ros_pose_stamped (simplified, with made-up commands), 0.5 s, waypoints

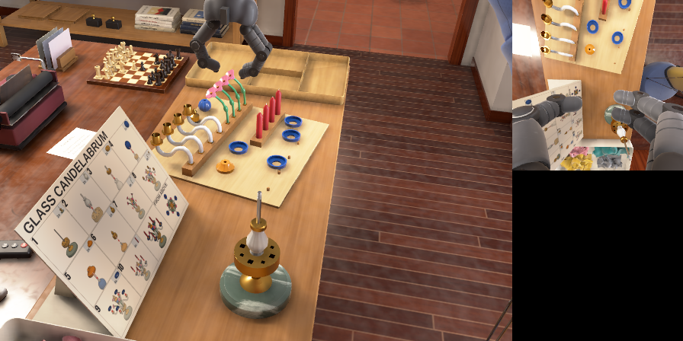R 520 -722 354, 1 2 -100, -75 66 0, 46, tips 0 -35 158, 15 33 160, -15 33 160. Base. Camera 961 223 861, -38 -71 -59, -89 46 3
pose: {position: {x: 0.5198, y: -0.7220, z: 0.3543}, orientation: {x: -0.412, y: 0.911, z: 0.006, w: 0.011}}
gripper: {position: 0.0460}
thumb: {thumb_x: 0.0000, thumb_y: -0.0351, thumb_z: 0.1585}
index: {index_x: 0.0152, index_y: 0.0334, index_z: 0.1603}
middle: {middle_x: -0.0152, middle_y: 0.0335, middle_z: 0.1598}
base: {forward: 0.0000, left: 0.0000, turn_left: 0.000}

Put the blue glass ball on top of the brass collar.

pose: {position: {x: 0.4728, y: -0.8984, z: 0.3358}, orientation: {x: -0.554, y: 0.832, z: -0.003, w: 0.005}}
thumb: {thumb_x: 0.0000, thumb_y: -0.0350, thumb_z: 0.1590}
index: {index_x: 0.0152, index_y: 0.0331, index_z: 0.1602}
middle: {middle_x: -0.0152, middle_y: 0.0336, middle_z: 0.1597}
base: {forward: 0.0000, left: 0.0001, turn_left: 0.000}
